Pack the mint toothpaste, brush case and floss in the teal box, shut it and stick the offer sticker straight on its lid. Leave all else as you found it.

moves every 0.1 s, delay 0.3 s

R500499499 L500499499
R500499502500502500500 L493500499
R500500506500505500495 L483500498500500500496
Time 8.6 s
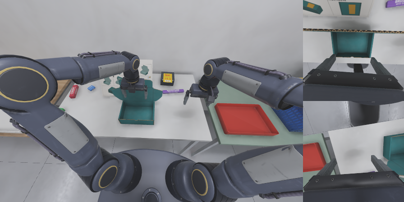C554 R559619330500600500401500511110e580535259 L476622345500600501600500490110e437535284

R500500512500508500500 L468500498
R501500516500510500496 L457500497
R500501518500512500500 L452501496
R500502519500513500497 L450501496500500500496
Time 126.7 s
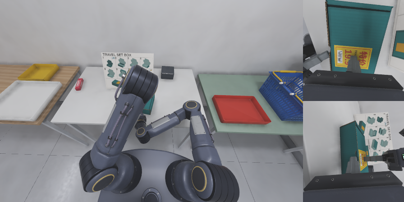C554 R472663349474533591509407537000e558632328 L478660369499600501522500598000e490557305

L498501490
L498501490
L498501490
L498501490
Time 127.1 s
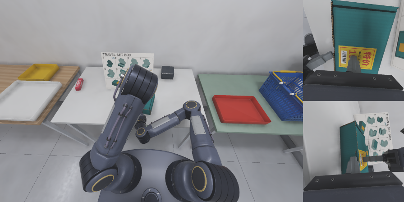C554 R472663349474533591509407537000e558632328 L477660366499600501522499598000e490555303

L498501490
L497501490e502500496
L497500489
L497500490
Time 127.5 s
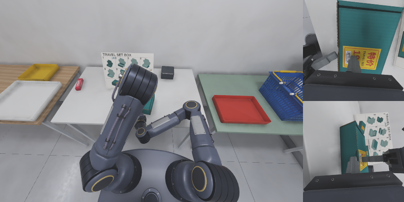C554 R472663349474533591509407537000e558632328 L477660363499600501522499598000e490553302

L498500491
L498500492
L499500494
hold
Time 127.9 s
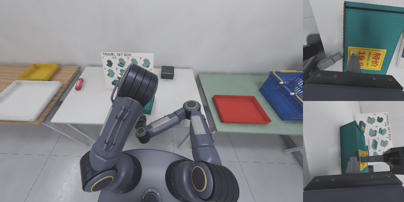C554 R472663349474533591509407537000e558632328 L476659359499600501522499598000e490552299

hold
L500501499
L500502499
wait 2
L500499499
L500495499
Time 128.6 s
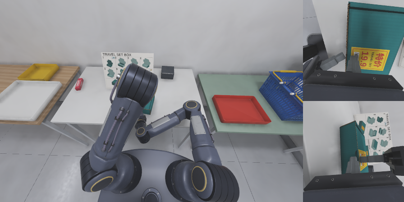C554 R472663349474533591509407537000e558632328 L475660357499600501522500598000e490551299

L500487499
L499480499
L496475500
L492472501
L491475501
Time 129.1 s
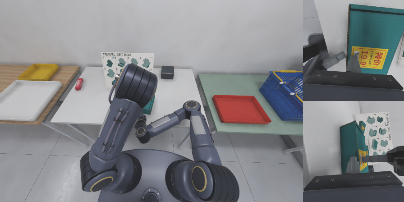C554 R472663349474533591509407537000e558632328 L475656357499600500522500598000e489550297

L491481500
L494490500
L498496500
hold
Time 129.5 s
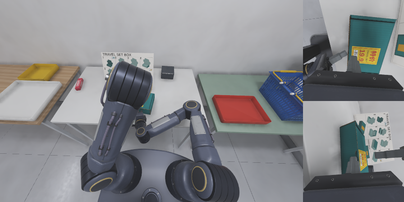C554 R472663349474533591509407537000e558632328 L472646357499600501522500598000e486546293

hold
L503501505
L506502513
L508504521
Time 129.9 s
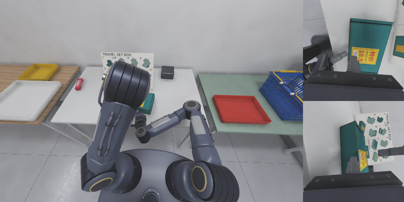C554 R472663349474533591509407537000e558632328 L471644357499600500522500598000e485545292

L510506525
L511508525
L511510525e508521522
L511512526
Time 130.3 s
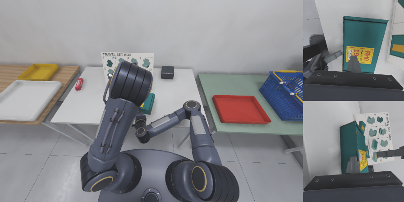C554 R472663349474533591509407537000e558632328 L473646364499600500522500598000e486548296

L510513525
L508515519
L505515511
L503514505
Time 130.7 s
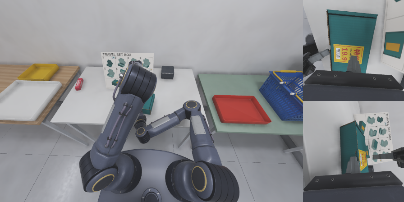C554 R472663349474533591509407537000e558632328 L478651375499600500522500598000e489556305

L501511502
L500509499
L501506497
L500502494
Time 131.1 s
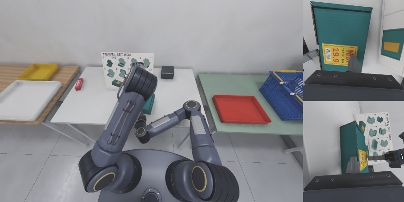C554 R472663349474533591509407537000e558632328 L480657380499600500522500598000e490562311

L499501490
L498501487
L497501487
L497502487
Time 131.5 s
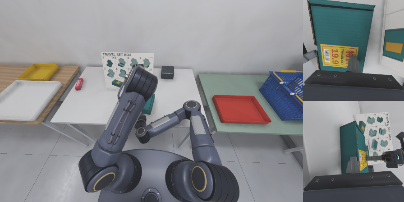C554 R472663349474533591509407537000e558632328 L480659379499600501522499598000e490563311

L497502487
L497501486
L497501485
L497501486
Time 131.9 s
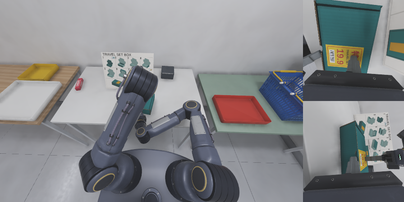C554 R472663349474533591509407537000e558632328 L479659375499600501522499598000e490560309

L497501488
L497501488
L497502487
L497502487
